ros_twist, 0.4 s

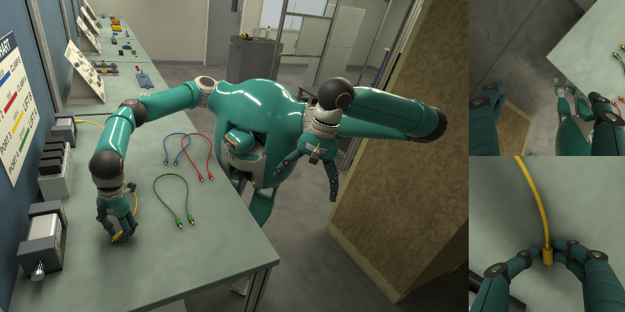R 624 -163 17, 1 0 -100, -13 99 0, 22, tips 0 -20 146, 12 19 146, -12 19 147. L 398 269 244, 0 0 -100, 0 -100 0, 126, tips 0 75 145, 12 -74 147, -12 -74 147. Base. Camera 963 285 629, -79 -31 -53, -43 90 12

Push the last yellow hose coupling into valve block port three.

right_twist: {linear: {x: 0.000, y: 0.002, z: 0.000}, angular: {x: 0.00, y: 0.00, z: 0.00}}
right_gripper: {position: 0.008}
right_thumb: {thumb_x: 0.000, thumb_y: 0.011, thumb_z: 0.000}
right_index: {index_x: 0.000, index_y: -0.010, index_z: 0.000}
right_middle: {middle_x: 0.000, middle_y: -0.012, middle_z: 0.000}
left_twist: {linear: {x: 0.000, y: 0.000, z: 0.000}, angular: {x: 0.00, y: 0.00, z: 0.00}}
left_gripper: {position: 0.126}
left_thumb: {thumb_x: 0.000, thumb_y: 0.000, thumb_z: 0.000}
left_index: {index_x: 0.000, index_y: 0.000, index_z: 0.000}
left_middle: {middle_x: 0.000, middle_y: 0.000, middle_z: 0.000}
cmd_vel: {linear: {x: 0.000, y: 0.000}, angular: {z: 0.000}}
